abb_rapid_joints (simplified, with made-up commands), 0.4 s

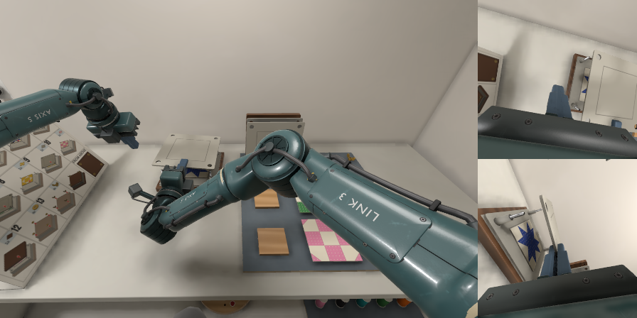R joints 85 -14 -131 67 15 -92 42, 611 44 108, 97 -24 -1, 0 -6 100, 4. L joints 92 25 -96 51 -86 62 14, 699 189 141, 39 -17 -90, -23 -97 9, 0. Torso joints 336. Base. Head -12 38. Camera 114 -17 496, 77 -16 -61, -20 -98 0
T_ROB_R: MoveAbsJ [85.2,-14.3,-130.7,67.4,14.7,-91.6,41.5], v10, fine, tool0;
T_ROB_R: g_MoveTo 3.6;
T_ROB_L: MoveAbsJ [92.5,24.6,-96.3,51.1,-86.1,62.0,14.4], v10, fine, tool0;
T_ROB_L: g_MoveTo 0.0;
Set_torso [335.5];
Set_base [0.0,0.0,0.0];
Set_head [-11.5,37.8];

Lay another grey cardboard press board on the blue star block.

T_ROB_R: MoveAbsJ [80.1,-13.8,-128.7,61.9,8.5,-89.4,36.6], v60, fine, tool0;
T_ROB_R: g_MoveTo 0.0;
T_ROB_L: MoveAbsJ [92.1,24.6,-96.3,51.1,-86.2,61.6,14.4], v10, fine, tool0;
Set_torso [337.7];
Set_head [-11.4,37.8];
